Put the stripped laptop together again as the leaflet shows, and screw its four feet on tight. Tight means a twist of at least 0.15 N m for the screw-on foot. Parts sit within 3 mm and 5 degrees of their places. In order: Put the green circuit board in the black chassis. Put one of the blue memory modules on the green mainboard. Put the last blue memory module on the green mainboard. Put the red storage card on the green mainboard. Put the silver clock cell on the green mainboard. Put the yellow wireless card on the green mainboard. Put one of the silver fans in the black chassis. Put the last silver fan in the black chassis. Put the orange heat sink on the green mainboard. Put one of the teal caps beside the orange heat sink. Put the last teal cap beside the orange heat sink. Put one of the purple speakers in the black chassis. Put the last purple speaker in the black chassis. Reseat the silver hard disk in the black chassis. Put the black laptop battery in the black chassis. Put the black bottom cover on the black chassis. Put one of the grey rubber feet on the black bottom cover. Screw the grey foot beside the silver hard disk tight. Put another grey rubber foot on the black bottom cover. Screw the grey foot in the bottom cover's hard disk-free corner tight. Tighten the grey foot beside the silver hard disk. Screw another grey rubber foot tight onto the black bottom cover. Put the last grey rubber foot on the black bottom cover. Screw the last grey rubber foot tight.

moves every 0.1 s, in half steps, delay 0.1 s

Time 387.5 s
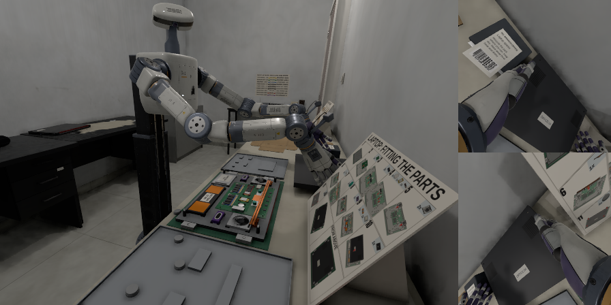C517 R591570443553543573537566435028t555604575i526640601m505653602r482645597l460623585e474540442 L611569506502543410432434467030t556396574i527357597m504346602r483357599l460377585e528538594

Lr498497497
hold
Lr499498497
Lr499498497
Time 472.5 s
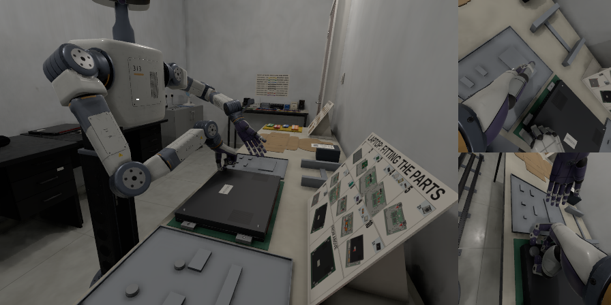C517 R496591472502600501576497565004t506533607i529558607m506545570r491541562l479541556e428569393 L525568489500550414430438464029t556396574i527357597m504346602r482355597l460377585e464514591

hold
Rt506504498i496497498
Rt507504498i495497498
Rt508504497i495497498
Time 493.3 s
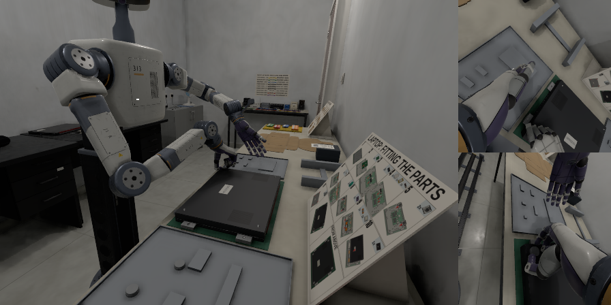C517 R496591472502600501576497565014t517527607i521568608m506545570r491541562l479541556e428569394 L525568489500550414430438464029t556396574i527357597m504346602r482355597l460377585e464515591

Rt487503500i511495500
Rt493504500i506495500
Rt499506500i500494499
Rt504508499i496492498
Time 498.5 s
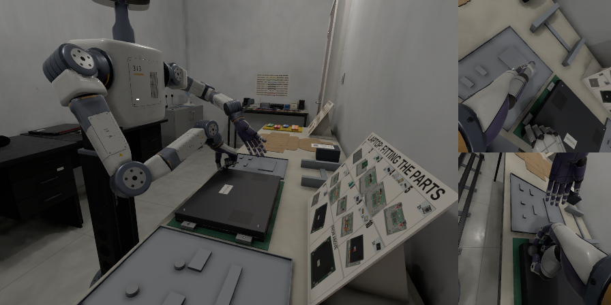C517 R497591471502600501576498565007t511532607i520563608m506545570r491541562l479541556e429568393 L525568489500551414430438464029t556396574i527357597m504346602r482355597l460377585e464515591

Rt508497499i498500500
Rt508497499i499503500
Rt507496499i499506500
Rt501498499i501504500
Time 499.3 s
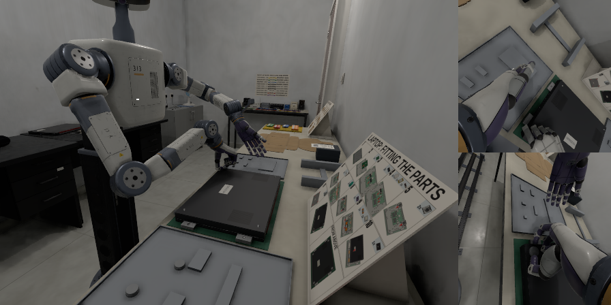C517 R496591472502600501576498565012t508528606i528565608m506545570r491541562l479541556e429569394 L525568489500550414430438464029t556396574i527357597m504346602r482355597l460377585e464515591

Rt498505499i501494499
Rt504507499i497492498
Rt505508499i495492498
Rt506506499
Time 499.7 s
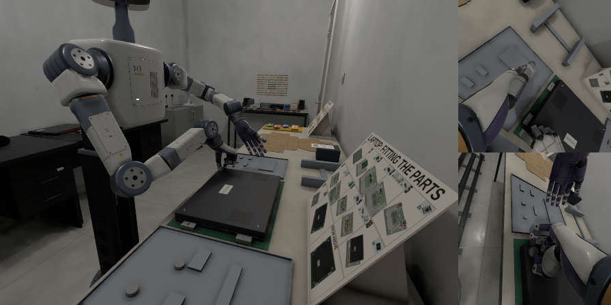C517 R496591472502600501576498565004t506533607i529558607m506545570r491541562l479541556e429569394 L525568489500550414430438464029t556396574i527357597m504346602r482355597l460377585e464514591

Ri497497498
Rt507504498i496497498
Rt508504498i495498498
Rt510503497i495497497
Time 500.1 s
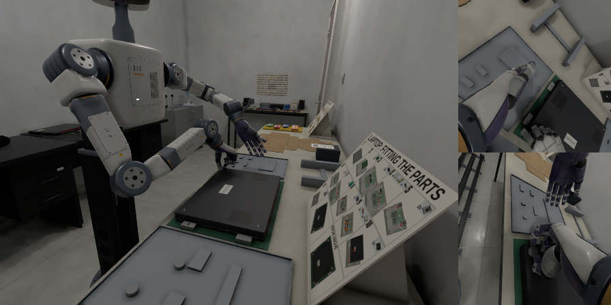C517 R496590472502600501576498565005t507533607i526560608m506545570r491541562l479541556e429568394 L525568489500550414430438464029t556396574i527357597m504346602r482355597l460377585e464514591

Rt510503497i494496497
R497504503t511503497
Rt511504497i496495498
hold
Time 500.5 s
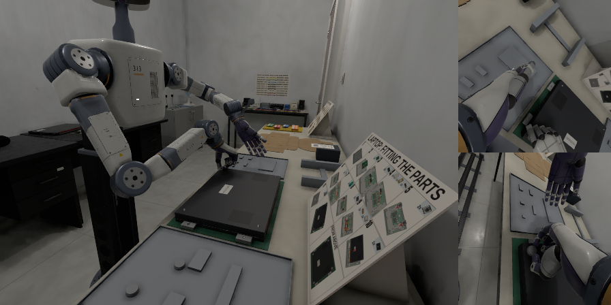C517 R497591471502600501576498565007t511532607i519562608m506545570r491541562l479541556e429568393 L525568489500551414430438464029t556396574i527357597m504346602r482355597l460377585e464515591

Rt508497499i498502500
Rt508496499i499505500
Rt506496499
Rt497498500i504503500
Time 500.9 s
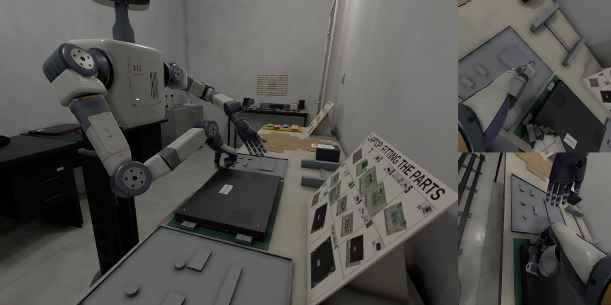C517 R496591472502600501576498565013t519528606i517566608m506545570r491541562l479541556e429569394 L524568489500550414430438464029t556396574i527357597m504346602r482355597l460377585e464515591

R500500500t490500500i509500500
Rt486502500i512497500
Rt489503500i509495500
Rt496505500i504494500
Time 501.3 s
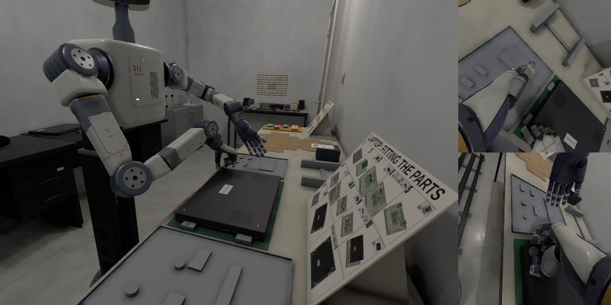C517 R496591472502600501576498565011t506529607i530564608m506545570r491541562l479541556e429569394 L525568489500550414430438464029t556396574i527357597m504346602r482355597l460377585e464514591

Rt502507499i498493498
Rt505508499i495492498
Rt506506499
R502500501
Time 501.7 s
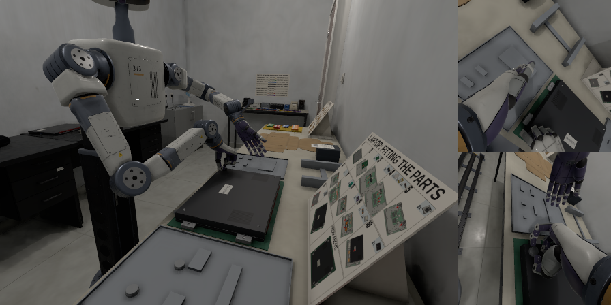C517 R496591472502600501576498565004t506533607i528559608m506545570r491541562l479541556e429569394 L525568489500550414430438464029t556396574i527357597m504346602r482355597l460377585e464514591

Rt506504498i497497498
Rt507504498i496497498
Rt508504497
Rt508504497i495497497
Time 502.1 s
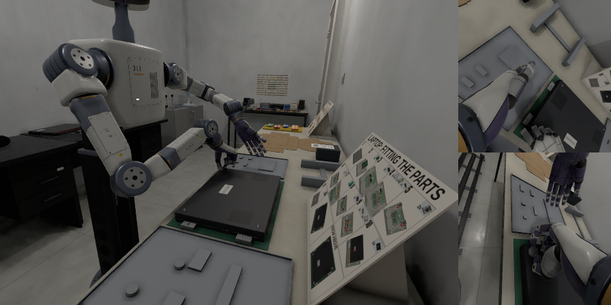C517 R496590472502600501576498565005t508533608i526560608m506545570r491541562l479541556e429568394 L525568489500550414430438464029t556396574i527357597m504346602r482355597l460377585e464514591

Rt509504497
Ri496496497
Rt508504497
Rt505497499i498501500
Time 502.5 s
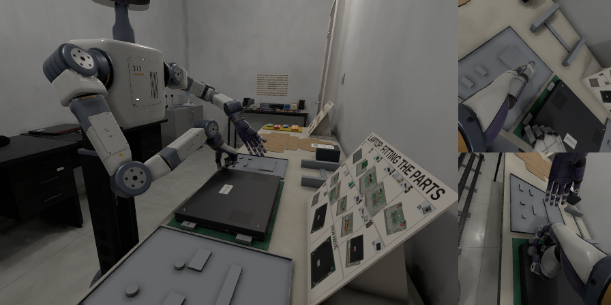C517 R497591472502600501576498565007t510532607i522562608m506545570r491541562l479541556e429568393 L525568489500550414430438464029t556396574i527357597m504346602r482355597l460377585e464515591

Rt505496499i500504500
Rt504496499i500505500
Rt500498500i503504500
Rt495500500i506500500
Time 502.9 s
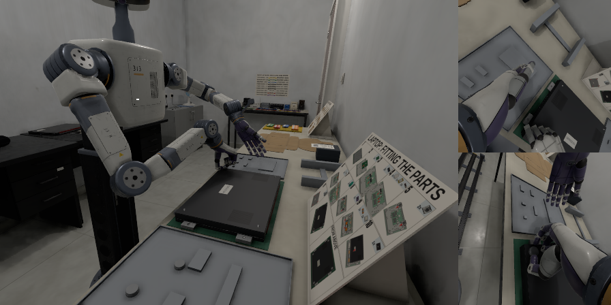C517 R496591473502600501576498565014t514527606i522567608m506545570r491541562l479541556e429569394 L525568489500550414430438464029t556396574i527357597m504346602r482355597l460377585e464515591

Rt491502500i508497500
Rt491502500i507496500
Rt495503500i503496500
Rt501505499i499494499
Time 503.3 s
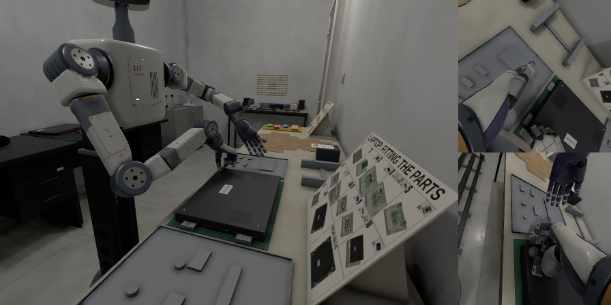C517 R496591472502600501576498565009t504530607i531563608m506545570r491541562l479541556e429569394 L525568489500550414430438464029t556396574i527357597m504346602r482355597l460377585e464514591

Rt505508499i496492498
Rt506508499i496493498
Rt505506499
Rt505505498
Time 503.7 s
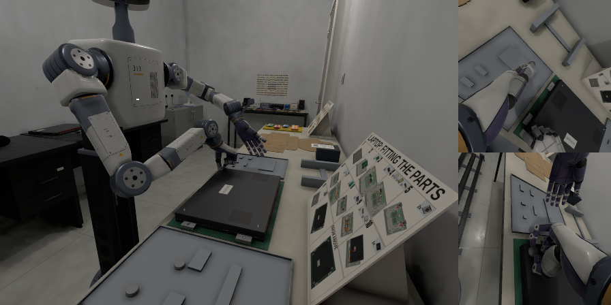C517 R496590472502600501576498565004t506533607i529558608m506545570r491541562l479541556e429568394 L525568489500550414430438464029t556396574i527357597m504346602r482355597l460377585e464514591

Rt505504498i496496498
Rt506504498i496497498
hold
Rt507504497
Ri497496497
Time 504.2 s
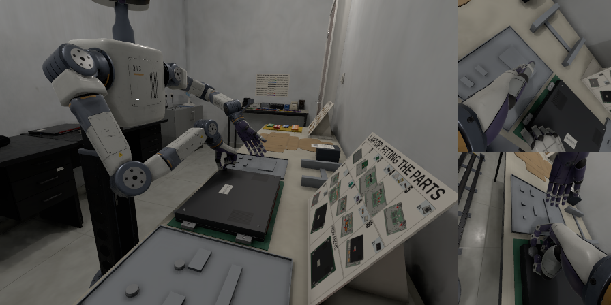C517 R496590472502600501576498565004t507533607i527560608m506545570r491541562l479541556e429568394 L525568489500550414430438464029t556396574i527357597m504346602r482355597l460377585e464515591

Rt507504497
hold
Rt504502498i498497498
Rt502498499i500502499
Rt501496500i502505500
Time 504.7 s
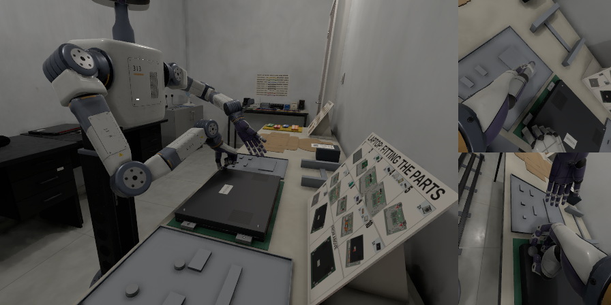C517 R496590472502600501576498565005t508533607i525561608m506545570r491541562l479541556e429568394 L525568489500550414430438464029t556396574i527357597m504346602r482355597l460377585e464515591

Rt502496500i501505500
Rt504496500i498504500
Rt507497500i494502500
Rt508498500i493502500
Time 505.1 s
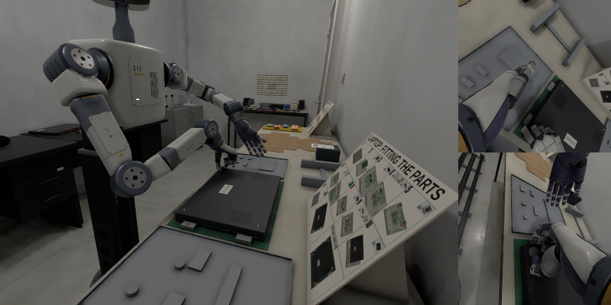C517 R496591472502600501576498565013t511528607i525567608m506545570r491541562l479541556e429569394 L525568489500550414430438464029t556396574i527357597m504346602r482355597l460377585e464515591

Rt499500500i501500500
Rt500499500i498501500m500499503r500500502l500499501
Rt501499500i497501500m500499504r500499503l500498503
Rm500499504
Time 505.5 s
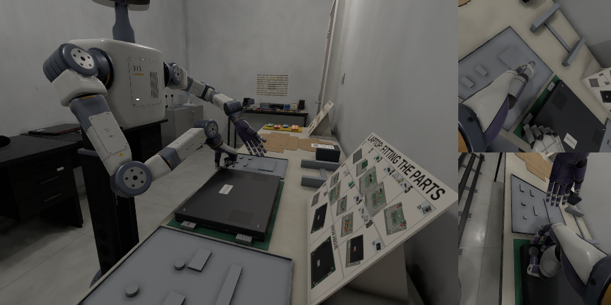C517 R496591472502600501576498565015t514526607i521568608m506545571r491541563l479540557e429569394 L525568489500550414430438464029t556396574i527357597m504346602r482355597l460377585e464514591

Rt502505500i498495500m500499502r499500502l500499502
hold
Ri500495500r500500501
Rt501498499i501495500
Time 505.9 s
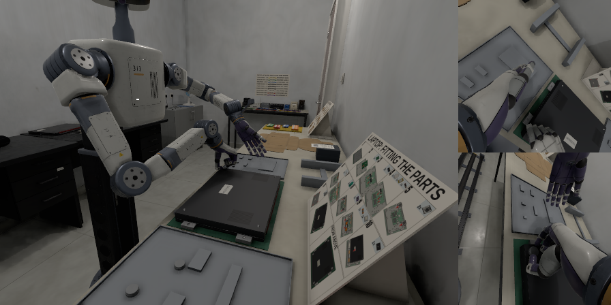C517 R496591472502600501576498565010t517528607i518564608m506544574r490540565l478539559e429569394 L525568489500550414430438464029t556396574i527357597m504346602r482355597l460377585e464514591

Ri501495500
Rt500502498i500497498
Rt501511496i502491494m500500498r500501498l501501498
Rt501518493i503485490m500500497r500500497
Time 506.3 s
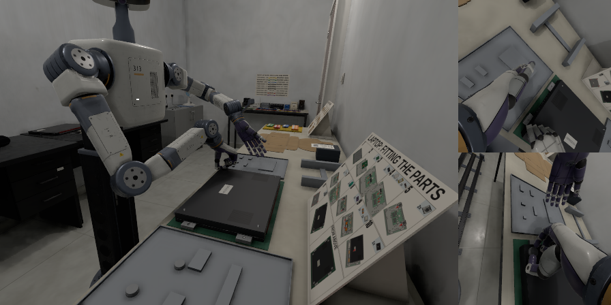C517 R496591472502600501576498565010t517528606i518562608m506543574r490540566l478539559e429568394 L525568489500550414430438464029t556396574i527357597m504346602r482355597l460377585e464514591

Rt502519491i504482489m500500497r500500497l501501497
Rt502520490i503480488m500500497r500500497
Rm500500497r500500497l500500498
Rm500500497r500500497l500500498
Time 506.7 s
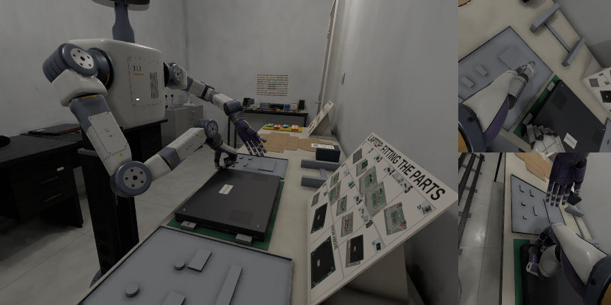C517 R496590472502600501576498565009t517529607i518563609m506544570r490540562l479540556e429568394 L524568489500550414430438464029t556396574i527357597m504346602r482355597l460377585e464515591

R500502500m500500497r500500497l500500498
hold
Rt502520489m500500497r500501497l500501498
R500500500
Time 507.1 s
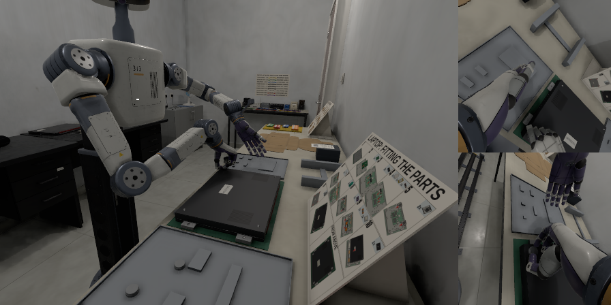C517 R496590472502600501576498565009t518529607i518562609m506544566r490541558l479540553e429568394 L525568489500550414430438464029t556396574i527357597m504346602r482355597l460377585e464515591

hold
Rm500501498r499501499l500501499
hold
hold
Rr500501499l500500499
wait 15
R500502500500504500500
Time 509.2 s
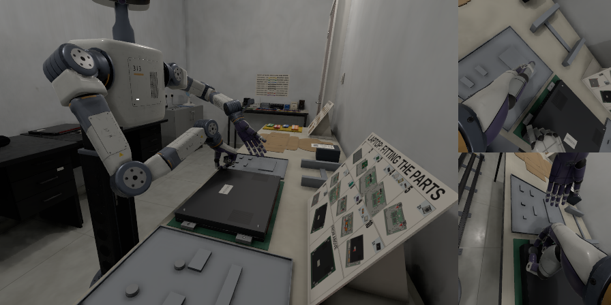C517 R496590472502600501576498565009t518530607i518563609m506545563r490543556l478542551e429568394 L525568489500550414430438464029t556396574i527357597m504346602r482355597l460377585e464514591

R500502500500508500500
R500502500500508500500
R500502500500508500500
R500502500500508500500
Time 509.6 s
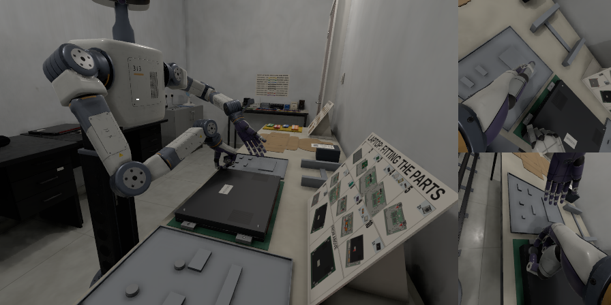C517 R496590472502600501580498560009t517530607i519563609m506545563r490543556l478542551e428569395 L525568489500550414430438464029t556396574i527357597m504346602r482355597l460377585e464514591

R500502500500508500500
R500502500500508500500
R501502498500508500500
R501502498500508500500
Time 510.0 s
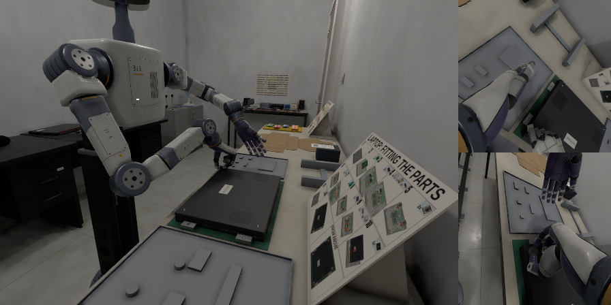C517 R496590472502600501583498556009t516530607i519563609m506545563r490543556l478542551e427570396 L525568489500550414430438464029t556396574i527357597m504346602r482355597l460377585e464515591

R501502498500510500500
R501502498500510500500
R501502498500508500500
hold
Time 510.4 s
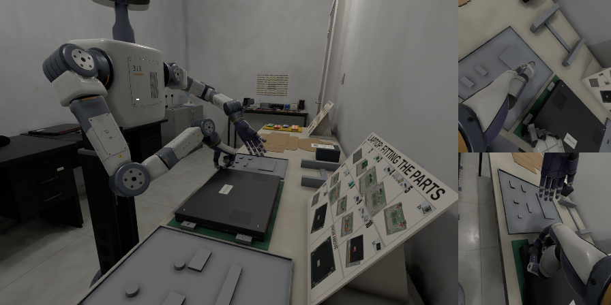C517 R496590472502600501586498551009t516530607i519563609m506545563r490543556l478542551e426571397 L525568489500550414430438464029t556396574i527357597m504346602r482355597l460377585e464515591

R500502500500504500500
hold
hold
R501502498500504500500
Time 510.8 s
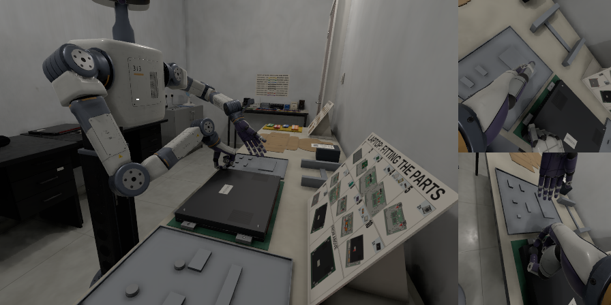C517 R496590472502600501587498550009t515530607i519563609m506545563r490543556l478542551e426571398 L525568489500550414430438464029t556396574i527357597m504346602r482355597l460377585e464515591

Rt505520488r500501500
R500502500502504501500
hold
R500502500500504500500
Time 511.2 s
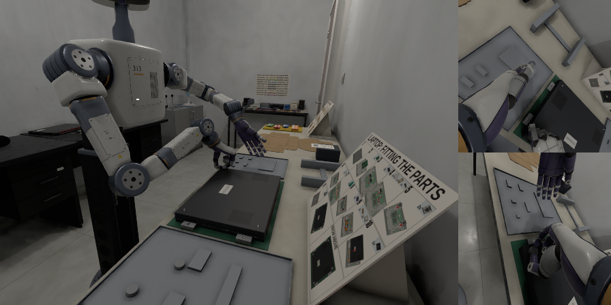C517 R496590472502600502588498548009t515530607i519563609m506545563r490543556l478542551e426571398 L525568489500550414430438464029t556396574i527357597m504346602r482355597l460377585e464515591

R500502500500506500500
R500502500500508500500
R500502500500508500500
R500502500500506500500t506520488
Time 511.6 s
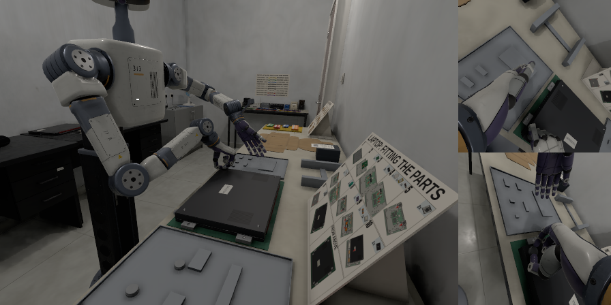C517 R496590472502600501590498544008t515530607i519563609m506545563r490543556l478542551e425572399 L525568489500550414430438464029t556396574i527357597m504346602r482355597l460377585e464515591

R500502500500504500500
R500502500500504500500
R500502500500504500500
R500502500500504500500
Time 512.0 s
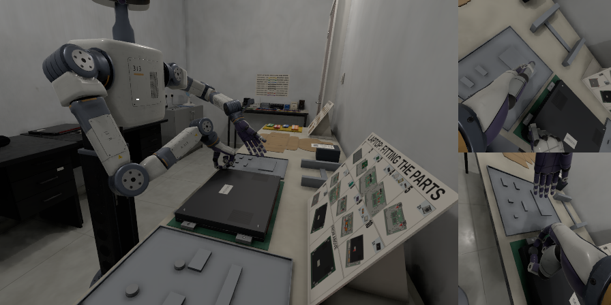C517 R496590472502600501591497542008t515530607i519562609m506545563r490543556l478542551e425572400 L525568489500550414430438464029t556396574i527357597m504346602r482355597l460377585e464515591

R500502500500504500500
R500502500500504500500t507520488
R500502500500504500500
hold
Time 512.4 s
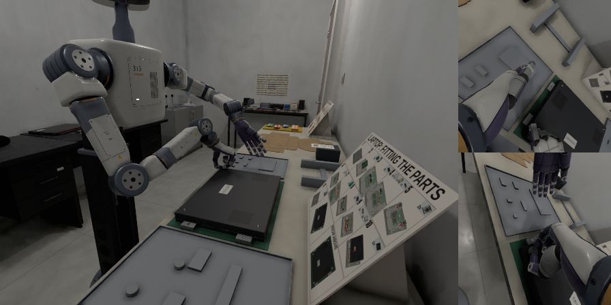C517 R496590472502600501592497540008t515530607i519562609m506545563r490543556l478542551e424572400 L525568489500550414430438464029t556396574i527357597m504346602r482355597l460377585e464514591

R500502500502504501500
hold
R498502499499504502500
R498502499499504502500
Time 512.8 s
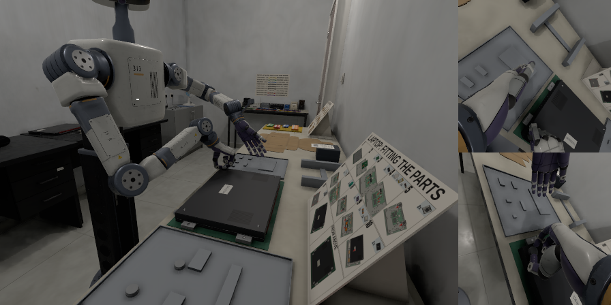C517 R496590472502600501592498539008t515530607i519563609m506545563r490543556l478542551e424572401 L525568489500550414430438464029t556396574i527357597m504346602r482355597l460377585e464515591

R500502500500504500500t508520488
R500502500500504500500
R499502502500504500500
R499502502500504500500
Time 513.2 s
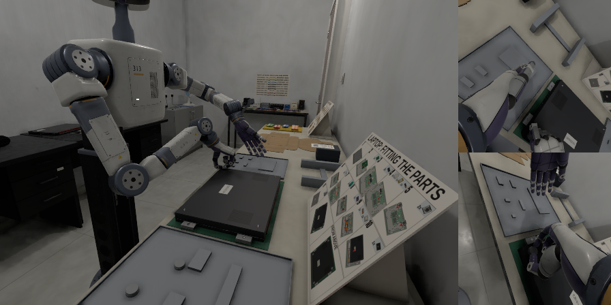C517 R496590472502600501593498537008t516530607i519562609m506545563r490543556l478542551e424572402 L525568489500550414430438464029t556396574i527357597m504346602r482355597l460377585e464514591

R499502502500504500500
R500500500500500500500
hold
hold
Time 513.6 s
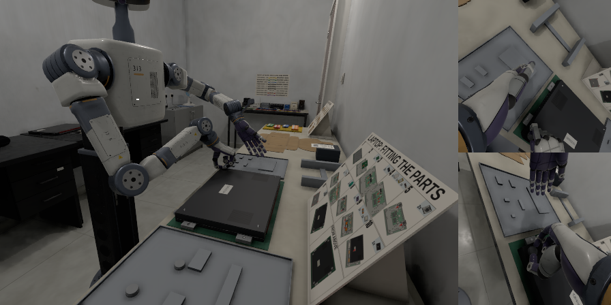C517 R496590472502600501593498537008t517530607i519562609m506545563r490543556l478542551e424572401 L525568489500550414430438464029t556396574i527357597m504346602r482355597l460377585e464515591

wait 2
Rt506519489i502482490
Rt503509496i501491496
Rt499500500i499500500
Rt499497500i499503500
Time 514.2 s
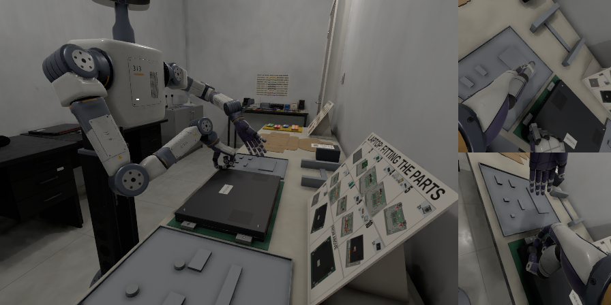C517 R496590472502600501593498536009t517530608i519562609m506545563r490543556l478542551e424572401 L525568489500550414430438464029t556396574i527357597m504346602r482355597l460377585e464514591

Rt499495500i499505500
Rt499489500i498513499m500499504r500499502l500499501
Rm500499507r500498506l501498506
Ri498507499m500499507r500499504l500499504
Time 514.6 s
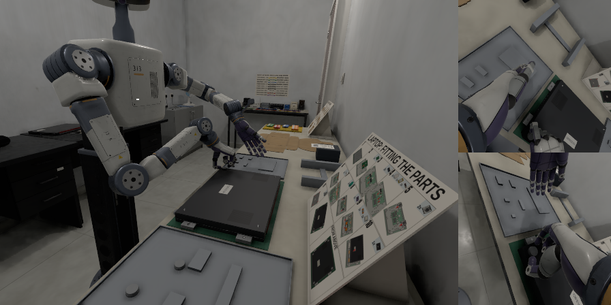C517 R496590472502600501593498536023t516520607i517573608m506544567r490542558l478540553e424572402 L525568489500550414430438464029t556396574i527357597m504346602r482355597l460377585e464514591

Rt500499499i499501500m500500506r500497504l500499503
Rm500500504r500498504l500500502
Rm500500503
hold
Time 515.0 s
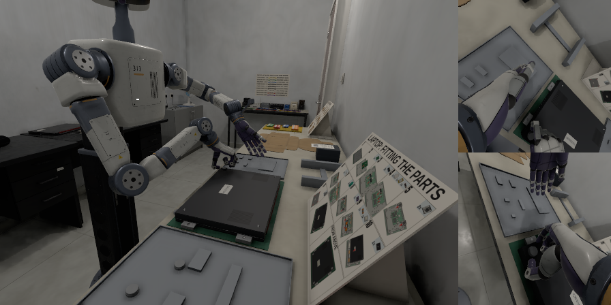C517 R496590472502600501593498536025t516519607i516574608m506543574r490540564l478540557e424572402 L525568489500550414430438464029t556396574i527357597m504346602r482355597l460377585e464514591

Rr500500502l500500502
hold
Rr500501501
Rl501499501
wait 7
R500500500500494500500
R500500500500488500500
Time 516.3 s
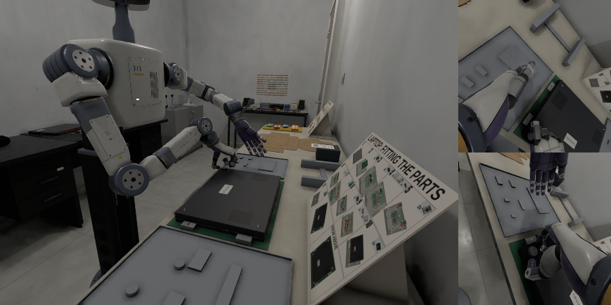C517 R496590472502600501593498538025t516519606i516574608m506543574r490540566l479539559e424572401 L525568489500550414430438464029t556396574i527357597m504346602r482355597l460377585e464515591

R500500500500484500500
R500500500500484500500
R500500500500484500500
R502498501500484500500
